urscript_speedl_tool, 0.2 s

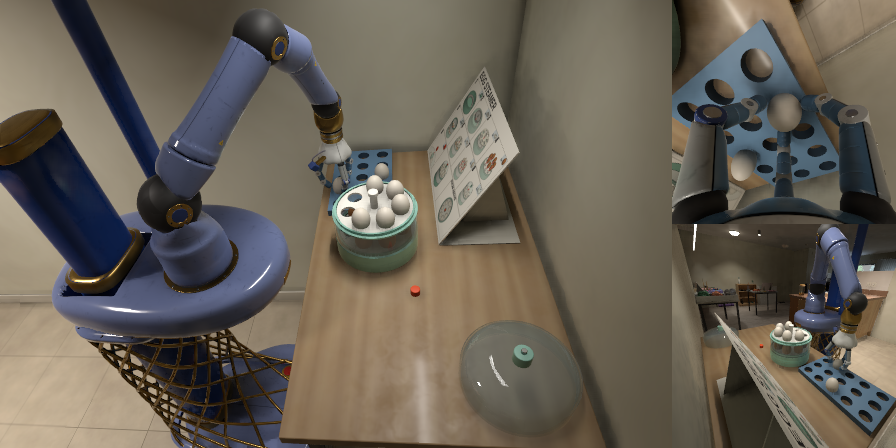R -89 733 981, 0 100 0, -39 0 92, 45, tips 0 -31 146, 27 15 147, -27 15 147. Base. Camera 780, -9 67 74, 99 13 0

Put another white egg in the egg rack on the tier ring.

speedl(in_tool([-0.001, -0.001, 0.004, 0.00, 0.00, 0.00]), a=5)
rq_move(178)
set_thumb([0.000, 0.007, 0.000])
set_index([-0.011, -0.003, 0.000])
set_middle([0.015, -0.009, -0.004])
set_base([0.000, 0.000, 0.00])
